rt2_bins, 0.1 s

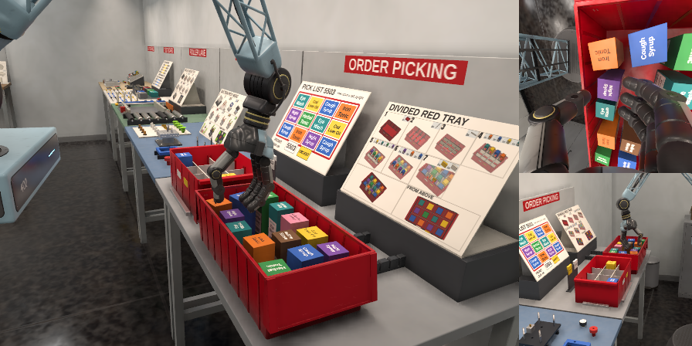R 566 101 167, -28 -3 -96, 95 11 -28, 52, tips 0 -38 176, 30 37 178, 0 37 178, -30 36 178. Base. Camera 380 -726 508, 27 91 -31, 96 -28 2

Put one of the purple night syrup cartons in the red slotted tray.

0 128 128 125 128 128 128 169 128 128 128 128 128 128 128 128 128 128 128 128 128 128 128
